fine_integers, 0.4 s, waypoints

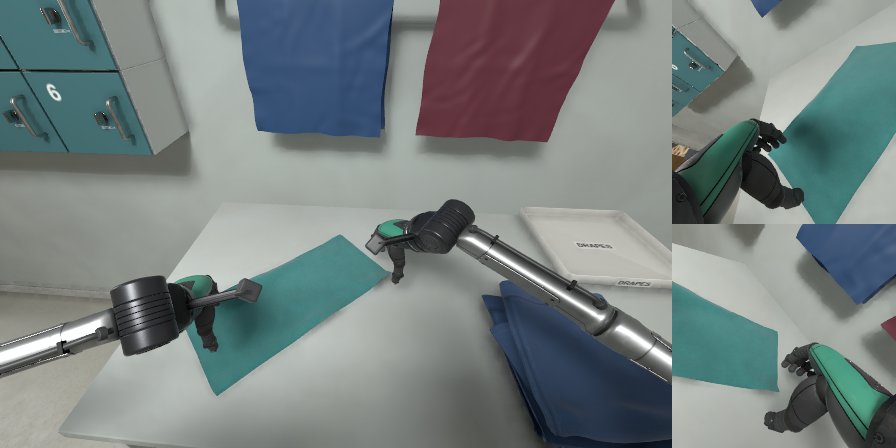R 588 -49 88, 9 5 -99, 91 40 10, 71, tips 15 4 124, 21 90 126, 4 90 125, -12 91 122, -27 91 108. L 414 257 90, 7 3 -100, -92 -39 -7, 72, tips 15 -3 124, 21 -90 126, 4 -90 125, -13 -91 122, -27 -92 108. Base. Head 6 31. Camera 135 9 531, 79 8 -61, 10 -100 -1
58768,-4900,8822,16815,25904,1356,7075,1488,401,12429,2094,8983,12570,404,8968,12532,-1246,9067,12161,-2747,9126,10850,41352,25718,8968,-25732,16952,-682,7160,1514,-342,12421,2073,-8987,12558,376,-9016,12541,-1251,-9067,12157,-2715,-9194,10822,0,0,0,997,5495

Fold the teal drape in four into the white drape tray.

55311,-2506,8763,20633,23683,1855,7128,1491,357,12427,2092,9012,12568,406,8999,12533,-1243,9097,12160,-2765,9252,10842,48419,25289,8950,-21806,22970,-1392,7197,1501,-350,12397,2051,-8930,12548,378,-9049,12542,-1246,-9050,12154,-2738,-9219,10812,13,23,0,994,5497
